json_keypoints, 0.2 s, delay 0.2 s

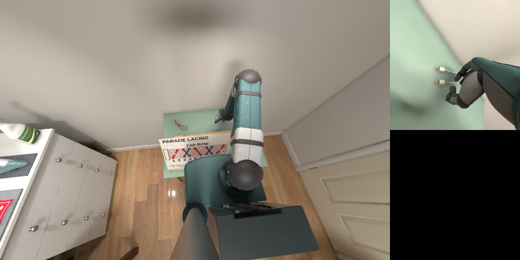R 563 -122 31, -3 -22 -98, 100 5 -4, 8, tips 18 31 106, 18 63 108, 7 44 74. Base. Head -6 63. Camera 3 167 965, 45 -4 -89, -10 -100 0
{"arm": {"points": [566.8, -96.5, 148.5, 549.6, -123.1, 31.9, 577.4, -121.7, 30.8], "thumb": [17.5, 30.6, 106.4], "index": [17.7, 63.4, 107.8], "middle": [6.6, 43.7, 73.8]}, "base": [0.0, 0.0, 0.000], "head": [-0.098, 1.101]}

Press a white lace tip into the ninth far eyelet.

{"arm": {"points": [568.2, -94.0, 139.4, 557.4, -126.3, 23.5, 585.1, -123.8, 23.6], "thumb": [17.6, 30.1, 106.3], "index": [17.5, 63.2, 107.8], "middle": [6.6, 43.3, 73.3]}}
